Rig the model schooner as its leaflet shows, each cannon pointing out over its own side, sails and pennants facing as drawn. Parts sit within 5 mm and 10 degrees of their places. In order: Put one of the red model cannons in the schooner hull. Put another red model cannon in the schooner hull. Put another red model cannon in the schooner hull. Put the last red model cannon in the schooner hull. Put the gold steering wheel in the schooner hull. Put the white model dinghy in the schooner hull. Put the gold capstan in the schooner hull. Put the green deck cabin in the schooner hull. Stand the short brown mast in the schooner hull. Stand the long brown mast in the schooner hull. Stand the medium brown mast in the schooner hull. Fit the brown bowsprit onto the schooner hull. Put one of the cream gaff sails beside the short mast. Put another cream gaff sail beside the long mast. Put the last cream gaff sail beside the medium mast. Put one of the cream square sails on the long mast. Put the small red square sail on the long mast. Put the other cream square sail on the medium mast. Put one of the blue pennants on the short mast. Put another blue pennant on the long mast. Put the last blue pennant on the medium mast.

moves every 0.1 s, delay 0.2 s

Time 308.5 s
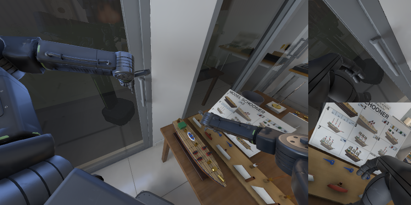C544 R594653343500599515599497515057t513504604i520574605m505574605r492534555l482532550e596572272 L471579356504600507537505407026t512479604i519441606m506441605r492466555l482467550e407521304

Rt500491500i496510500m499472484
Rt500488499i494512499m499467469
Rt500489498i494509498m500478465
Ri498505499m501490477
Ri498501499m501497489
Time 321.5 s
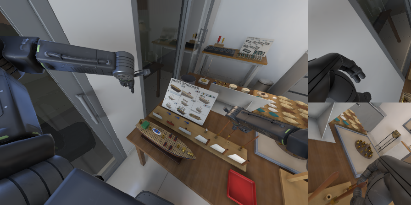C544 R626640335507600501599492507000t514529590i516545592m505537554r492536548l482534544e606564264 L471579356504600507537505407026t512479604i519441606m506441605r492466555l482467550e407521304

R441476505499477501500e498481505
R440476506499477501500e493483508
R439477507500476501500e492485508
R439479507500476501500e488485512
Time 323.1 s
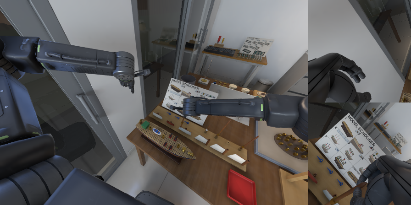C544 R542616346503600507539493592000t514529590i516545592m505537554r492536548l482534544e588542279 L471579356504600507537505407026t512479604i519441606m506441605r492466555l482467550e407521304

R439503509500477501500e466509515
R439508508501477501500e464511514
R440513508501477501500e466520512
R442518508501477501500e469537510 Le501500501
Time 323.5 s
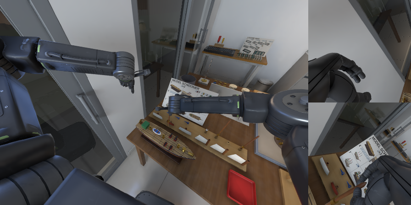C544 R520616349501600506512494599000t514529590i516545592m505537554r492536548l482534544e577546285 L471579356504600507537505407026t512479604i519441606m506441605r492466555l482467550e407520304

R448521508501479501500e472549507
R460522507501483501500e477548503
R474521505501489501500e484540499
R487515502501494501500e491526498
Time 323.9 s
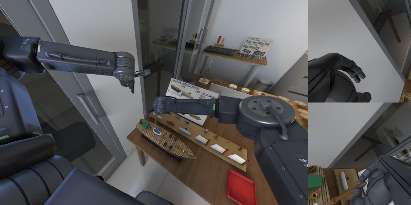C544 R500622353499600506485494599000t514529590i516545592m505537554r492536548l482534544e566555289 L471579356504600507537505407026t512479604i519441606m506441605r492466555l482467550e408520304

hold
hold
hold
hold
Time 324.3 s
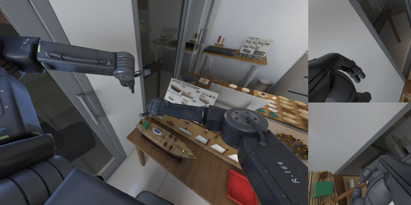C544 R493627354498600506475493597000t514529590i516545592m505537554r492536548l482534544e562565288 L471579356504600507537505407026t512479604i519441606m506441605r492466555l482467550e408520304

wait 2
R502499499
hold
R502499499
hold
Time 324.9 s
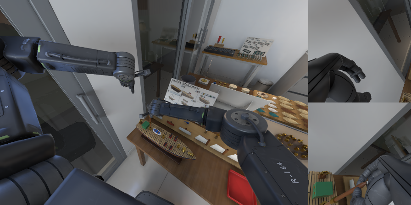C544 R493628354498600507475493597000t514529590i516545592m505537554r492536548l482534544e562566288 L471579356504600507537505407026t512479604i519441606m506441605r492466555l482467550e408520304

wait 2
R500500499
R500502500e498507499
R499504500e496511499
R499505500t501504499i501495497e497513498
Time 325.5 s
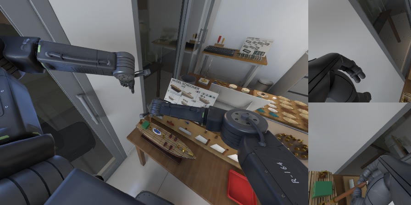C544 R493628354498600507475493597000t514529590i516545592m505537554r492536548l482534544e562566288 L471579356504600507537505407026t512479604i519441606m506441605r492466555l482467550e408520304

R499506500e496513498
R500506499e497513498
R500507498e498514497
R500507498e498514497
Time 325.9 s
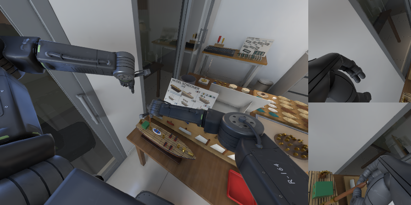C544 R493629355498600507475493597000t515528591i516545591m505537554r492536548l482534544e561569288 L471579356504600507537505407026t512479604i519441606m506441605r492466555l482467550e408520304

R500506498e497513497
R500506498e497512497
R501506498e497512497
R501506498e498512497
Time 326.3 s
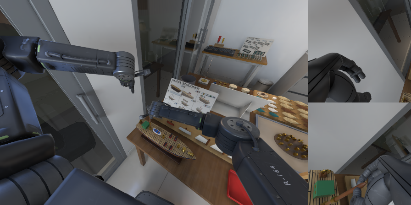C544 R493632355498600507475493597000t515528591i516544591m505537554r492536548l482534544e561574287 L471579356504600507537505407026t512479604i519441606m506441605r492466555l482467550e408520304

R501507498e498513496
R501507498e497514496
R501507498e496512497
R501506499e496511497
